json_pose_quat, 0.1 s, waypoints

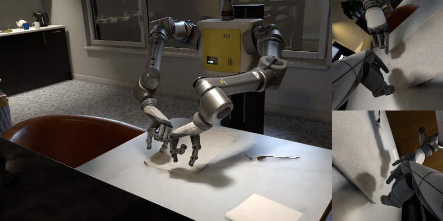R 802 127 61, 55 6 -83, -5 100 5, 23, tips 14 24 134, 17 78 135, 7 47 80, -11 43 72. L 818 261 54, 15 -1 -99, -18 98 -3, 24, tips 14 -23 134, 16 -80 136, 7 -47 80, -11 -44 71. Camera 1631 878 588, -72 -61 -33, -62 78 -6
{"right": {"position": [0.802, 0.127, 0.061], "rotation": [0.289, -0.015, 0.957, 0.029], "gripper": 0.023, "thumb": [0.014, 0.024, 0.134], "index": [0.017, 0.078, 0.135], "middle": [0.007, 0.047, 0.080], "ring": [-0.011, 0.043, 0.072]}, "left": {"position": [0.818, 0.261, 0.054], "rotation": [0.075, -0.089, 0.993, -0.010], "gripper": 0.024, "thumb": [0.014, -0.023, 0.134], "index": [0.016, -0.080, 0.136], "middle": [0.007, -0.047, 0.080], "ring": [-0.011, -0.044, 0.071]}}

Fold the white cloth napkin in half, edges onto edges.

{"right": {"position": [0.827, 0.134, 0.046], "rotation": [0.301, -0.036, 0.953, 0.021], "middle": [0.007, 0.047, 0.081]}, "left": {"position": [0.820, 0.252, 0.046], "rotation": [0.076, -0.038, 0.996, -0.005], "thumb": [0.014, -0.022, 0.134]}}
